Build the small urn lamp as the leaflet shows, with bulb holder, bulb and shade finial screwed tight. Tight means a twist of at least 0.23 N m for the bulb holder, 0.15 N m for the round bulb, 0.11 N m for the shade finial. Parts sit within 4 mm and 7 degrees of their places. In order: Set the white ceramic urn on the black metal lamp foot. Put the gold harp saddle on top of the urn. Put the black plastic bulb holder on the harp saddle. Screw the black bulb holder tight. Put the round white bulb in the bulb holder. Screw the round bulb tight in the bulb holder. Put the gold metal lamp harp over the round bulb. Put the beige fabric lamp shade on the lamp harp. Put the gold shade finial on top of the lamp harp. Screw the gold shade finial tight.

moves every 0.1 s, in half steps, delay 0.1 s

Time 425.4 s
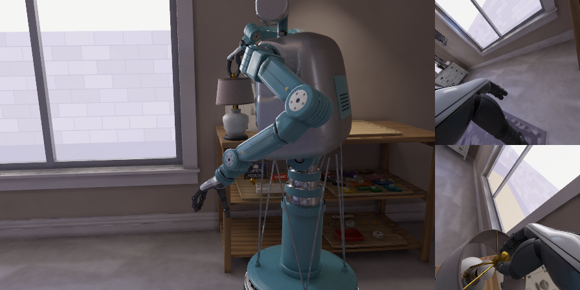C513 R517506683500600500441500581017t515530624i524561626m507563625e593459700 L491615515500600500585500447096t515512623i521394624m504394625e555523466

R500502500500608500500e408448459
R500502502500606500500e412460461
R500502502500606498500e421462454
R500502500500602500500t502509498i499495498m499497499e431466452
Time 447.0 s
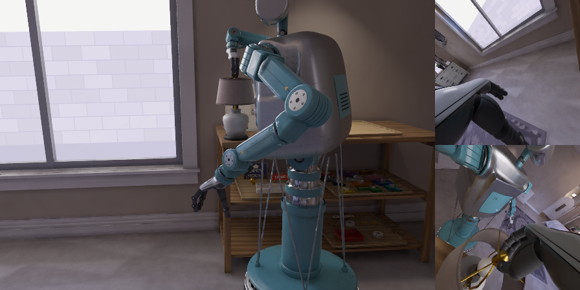C513 R518507682500600500482500402015t515532624i525563625m506560624e587475706 L491616515500600500585500447096t515512623i521394624m504394625e555523466

R500500502500582500500e575506502
R500500502500592502500e580504498
R502500502500596502500e576506494
R502500502500596500500
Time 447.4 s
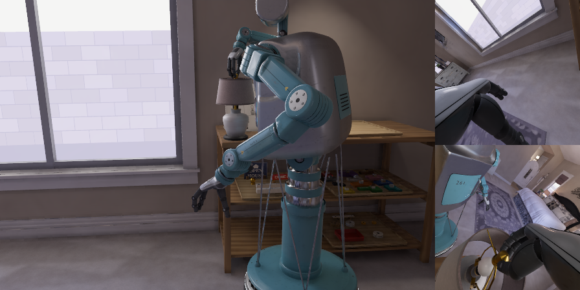C513 R519507683500600501427501432015t515532624i525563625m506560624e602476705 L491616515500600500585500447096t515512623i521394624m504394625e555523466

R502500500500596500500
R502500500500596502500
R502500500500596502500
R502502500498596500500e503478494
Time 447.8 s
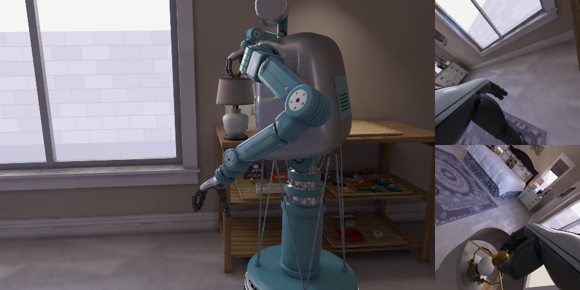C513 R519507683500600501400500494015t515532624i525563625m506560624e610477704 L491615515500600500585500447096t515512623i521394624m504394625e555523466

R502502498498592500500
R500500498500574500500
R500500500500554500500t505527489i496485494
R500500500500530500500
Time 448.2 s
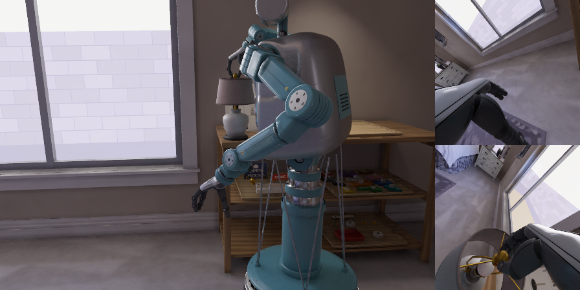C513 R519507683500600500411500546015t514532623i525563625m506560624e607470703 L491616515500600500585500447096t515512623i521394624m504394625e555523466

hold
hold
hold
R500500500500512500500
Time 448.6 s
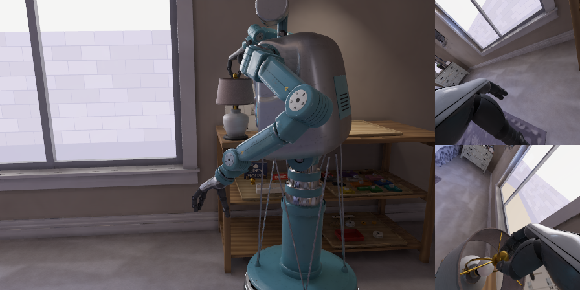C513 R519507683500600500414500551015t515531624i524563625m506560624e606470703 L491616515500600500585500447096t515512623i521394624m504394625e555523466

R502500500500530500500
R502500498500550498500e464460490
R500500498500564498500e450448484
R500500498502558500500
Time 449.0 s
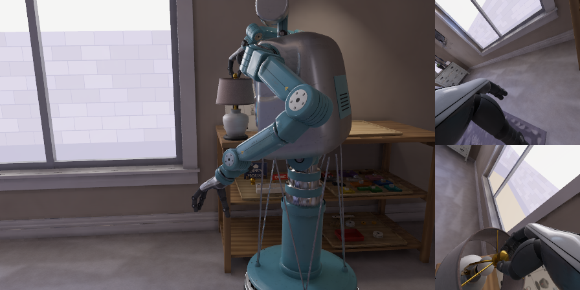C513 R519507683500600500434500575015t515531624i524563625m506560624e599463701 L491615515500600500585500447096t515512623i521394624m504394625e555523466

R500500498502542500500
R500500500500522500500
hold
hold
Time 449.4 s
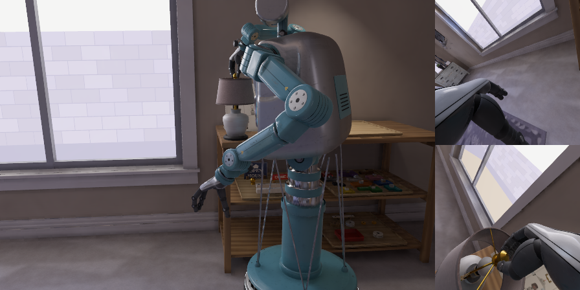C513 R519507683500600500450500587015t514531624i524563625m506560624e594459700 L491616515500600500585500447096t515512623i521394624m504394625e555523466

R500500500500510500500
R500502498500524500500
R500502498500540500500
R502502498500550498500
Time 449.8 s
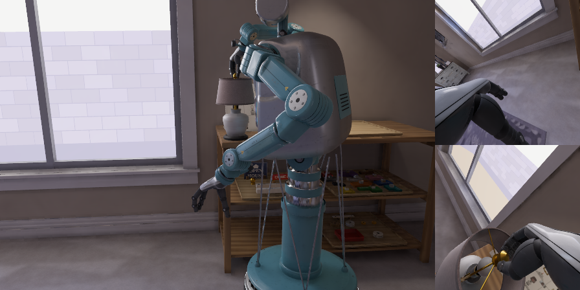C513 R519507682500600500465500594015t514532623i524563625m506560624e590457698 L491615515500600500585500447096t515512623i521394624m504394625e555523466

R502502500500544498500e463474481
R500502500500532500500
R500502500500518500500t508528489
hold
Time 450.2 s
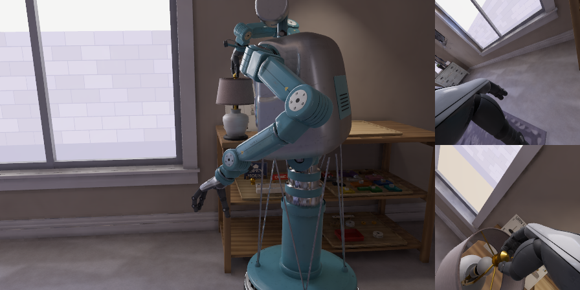C513 R520507682500600500488500599015t511532623i523562624m506561625e584453695 L491616515500600500585500447096t515512623i521394624m504394625e555523466

hold
Rt508521492i498488496m500490496
Rt503507498i499496499m500497499
Rt500499500i500501500m500501500
Rt500499500i500501500
Rt500499500i500502500m500502500
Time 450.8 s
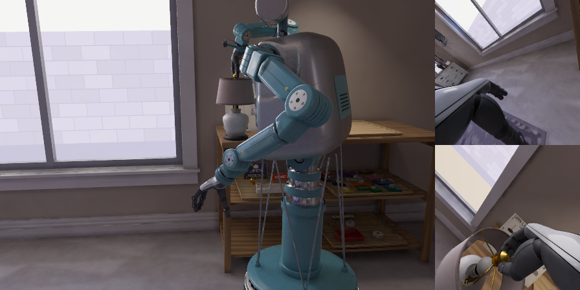C513 R520507682500600500489500599018t511530623i524564625m507562625e584453695 L491616515500600500585500447096t515512623i521394624m504394625e555523466

Rt500498500i500502500m500502500
Rt501494500i500506500m500507500
Rt502492500i500509500m500509500
Rt503494500i500507500m500507500
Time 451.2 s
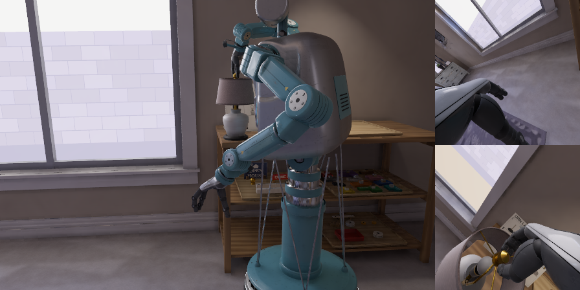C513 R520507682501600500489500599030t512524624i524570625m507569625e584453695 L491616515500600500585500447096t515512623i521394624m504394625e555523466

Rt503497501i500502501
hold
hold
Ri500499500
hold
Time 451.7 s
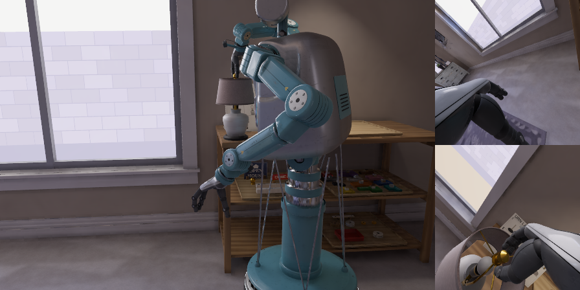C513 R520507682501600500489500599036t515521624i524572626m507572625e584453695 L491616515500600500585500447096t515512623i521394624m504394625e555523466

R500500500500498500500
R500500500500492500500
R500500500500484502500
R500500502500472502500
R500498502500464500500
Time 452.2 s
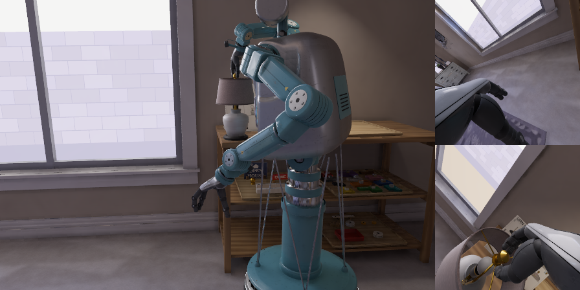C513 R519507682500600500477500597036t515521625i524572626m507572625e587455697 L491616515500600500585500447096t515512623i521394624m504394625e555523466

R500498500500466500500
R500500500500476500500t500503500i500496500m500498501
R500500500498488500500t500506500i500494500m500496501
R500500500i500494500m500495500
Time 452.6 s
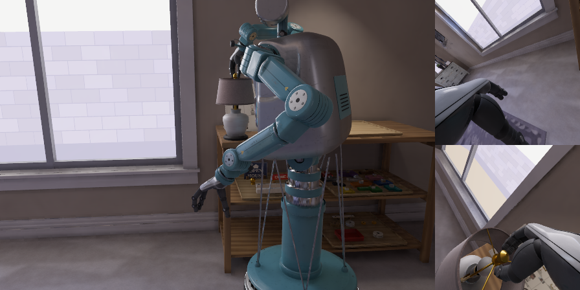C513 R520507683500600500460500592031t515524625i524569626m507571626e592458699 L491616515500600500585500447096t515512623i521394624m504394625e555523466

R500500500500500500500t500505500i500494500m500494500
Rt500505500i500494500m500494500
Rt500505500i500494500m500495500
R500502500500502500500t500499500i500499500m500494500
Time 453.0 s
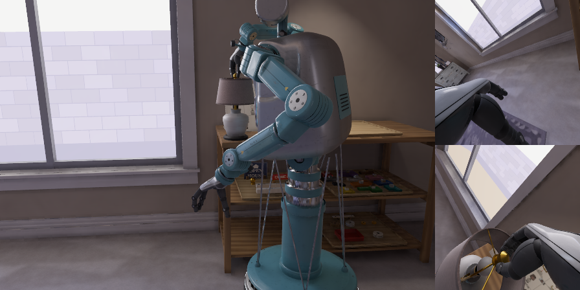C513 R520507683500600500460500591020t515529625i524563626m507564626e592458699 L491616515500600500585500447096t515512623i521394624m504394625e555523466

R500502500500518500500m500494499
R500504498500540500500t501508498i499494498m500497498e466474484
R500504498500568500500t502521494i498488497m499494497e442462473
R500502500500586500500t504531489i497484495m499489495e429464467
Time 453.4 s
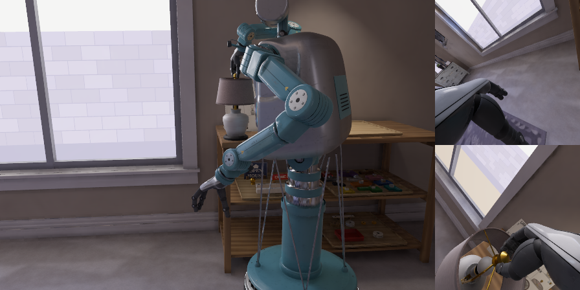C513 R520507683500600500486500599018t513529624i524562626m507561625e585453696 L491615515500600500585500447096t515512623i521394624m504394625e555523466

R500502500500578498500t506533487i497482494m499486494
R500500500500558498500t509532487i497483493m499485493
R500500500500530500500t512531488
Rt514530488
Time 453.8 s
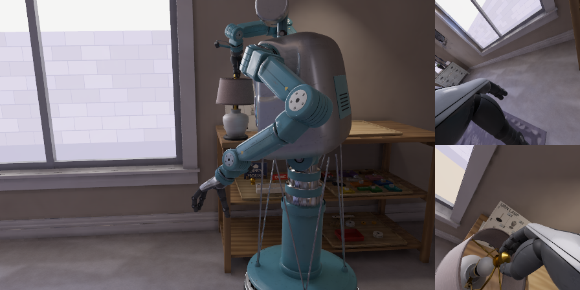C513 R520507683500600500528500596014t507532623i525559625m506561625e576450692 L491616515500600500585500447096t515512623i521394624m504394625e555523466

R500500500500502500500
Rt516531487
hold
R500500500500498500500
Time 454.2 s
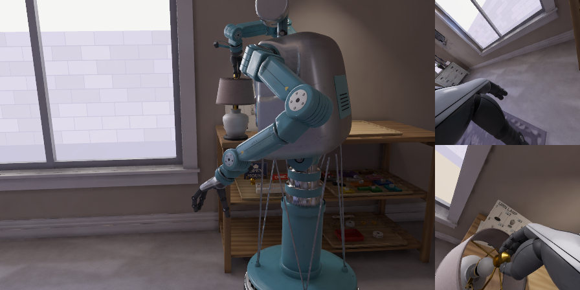C513 R519507683500600500529500596014t508532623i525560625m506561625e575450692 L491616515500600500585500447096t515512623i521394624m504394625e555523466

R500500500500492500500t517531487i495483493
R498500500500484500500
R496500501500478500500
R496500501500478500500
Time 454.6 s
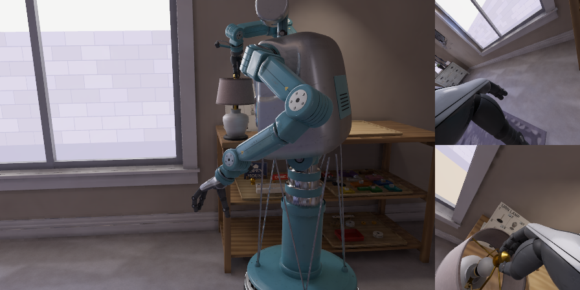C513 R519507682500600500518500598014t510532624i525561626m505561625e577451693 L491616515500600500585500447096t515512623i521394624m504394625e555523466

R498500500500482498500
R498500500500488500500t508517495i498490497m500493497
Rt498500500i500499500m500501500
Rt498499500i500500499
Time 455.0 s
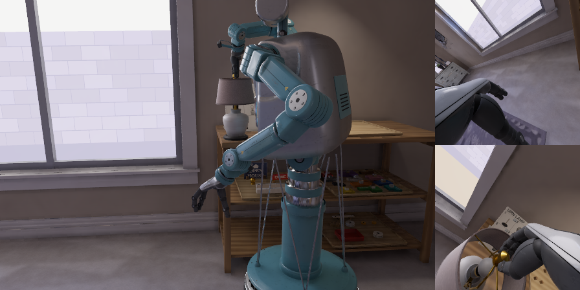C513 R519507683500600500508500600016t512530624i525562626m505561625e579452694 L491616515500600500585500447096t515512623i521394624m504394625e555523466

Rt499499500i499501500m500502500
Rt500499500i499502500m500502500
Rt500498500i500502500m500503500
Rt502493500i500508499m500509500
Rt503488500i499513499m501513500
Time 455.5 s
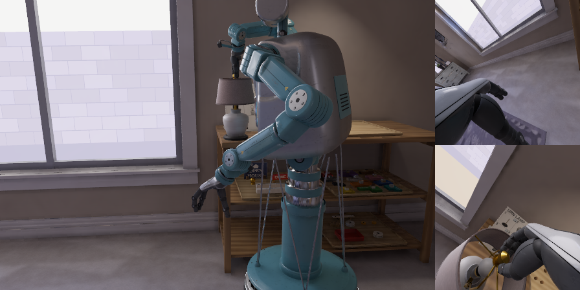C513 R519507683500600500509500600022t510528624i525565626m505565625e579452693 L491616515500600500585500447096t515512623i521394624m504394625e555523466

Rt503489500m501511500
Rt503494500
hold
hold
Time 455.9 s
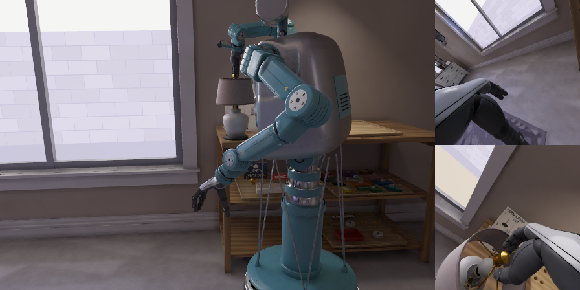C513 R519507683500600500509500600046t515517624i524577625m506577625e579452693 L491616515500600500585500447096t515512623i521394624m504394625e555523466

hold
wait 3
R500482500
R500462500
R504446498500498500500
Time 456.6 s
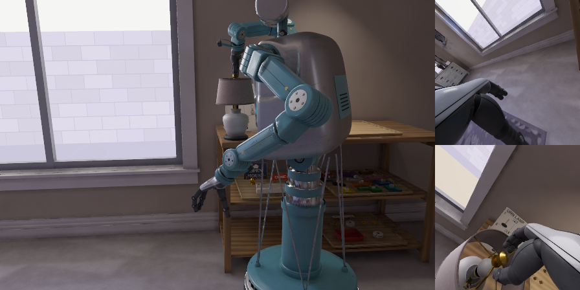C513 R519503683500600500509500600046t515516624i524577625m506577625e579450693 L491616515500600500585500447096t515512623i521394624m504394625e555523466

R511442494500492498500t500498500i500502500m500502500e523478489
R528448482498472500500t500497500m500503500e546486496
R548460468498450500500t500498500m500502500
R563470460500436500500t500495500i500505500m500505500
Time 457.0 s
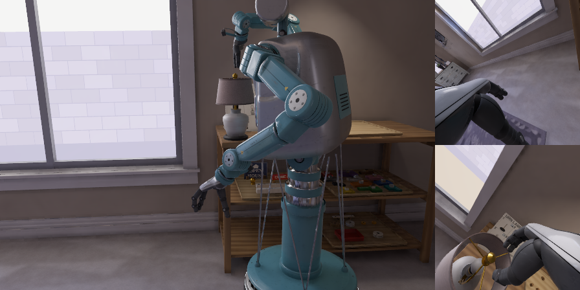C513 R524493679500600500489500599050t515514625i524579625m506580625e589448693 L491616515500600500585500447096t515512623i521394624m504394625e555523466

R567476455500434500500t500498500i500502500m500502500
R569480453500434500500t500496500i500504500m500504500e574544523
R569484453500434498500e564556526
R567492455500436498500e553560523
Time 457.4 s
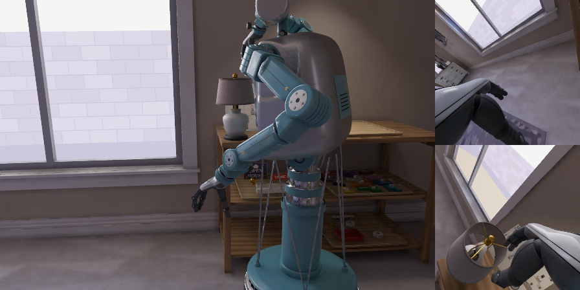C513 R539488669500600501444499583058t515510625i524583625m506584625e604457697 L491616515500600500585500447096t515512623i521394624m504394625e555523466

R561498460498442498500e545558520
R549506470498460498500
R532512480498478498500
R515510490
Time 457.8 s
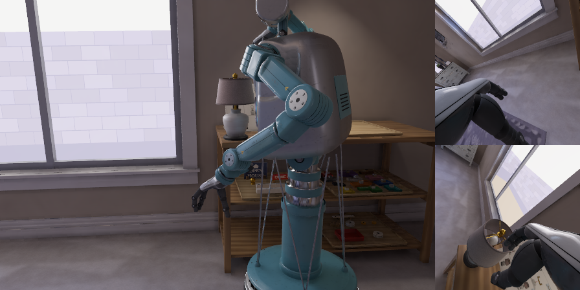C513 R549489662499600500422499562059t515510625i524584625m506584625e613466700 L491615515500600500585500447096t515512623i521394624m504394625e555523466

hold
hold
R500500500
hold
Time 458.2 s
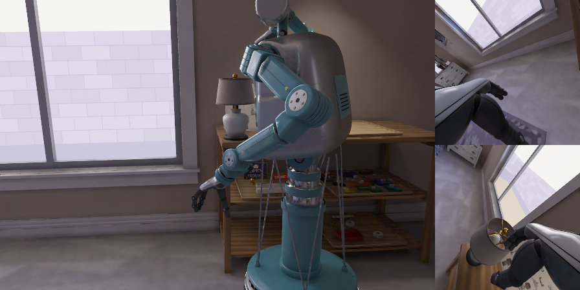C513 R549490662500600500421500562059t515510625i524584625m506584625e613466700 L491616515500600500585500447096t515512623i521394624m504394625e555523466

hold
hold
hold
hold
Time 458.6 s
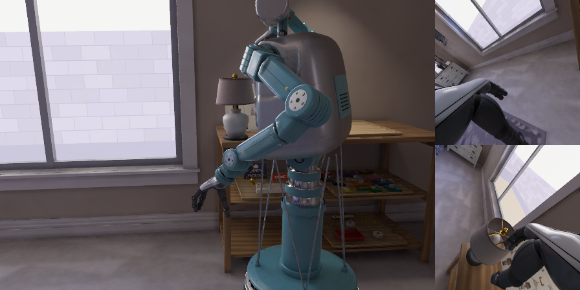C513 R549490662500600500421500562059t515510625i524584625m506584625e613466700 L491616515500600500585500447096t515512623i521394624m504394625e555523466

done
